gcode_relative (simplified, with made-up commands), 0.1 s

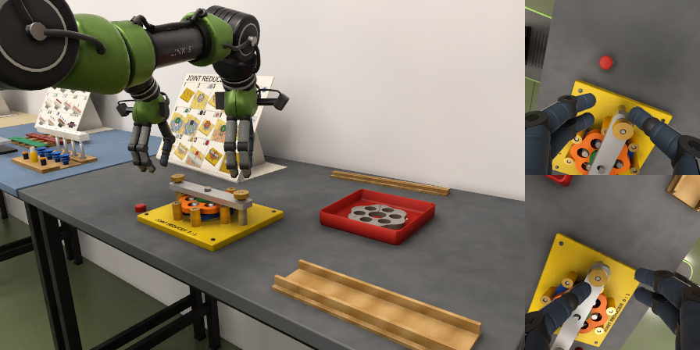R 566 -126 991, -5 -3 -100, -84 -54 6, 46, tips 0 -32 146, 12 32 146, -12 30 147. L 548 128 962, -4 -1 -100, 96 26 -4, 36, tips 0 27 145, 12 -26 146, -12 -27 146. Base. Camera 17 -675 1202, 71 65 -29, 67 -74 -4

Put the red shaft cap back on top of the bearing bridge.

T1 G91 G1 X-11.9 Y-23.7 Z0.1 A0.6 B-0.8 C2.5 S45.5
T2 G91 G1 X-5.7 Y6.0 Z-11.6 A0.1 B-0.2 C2.1 S35.9
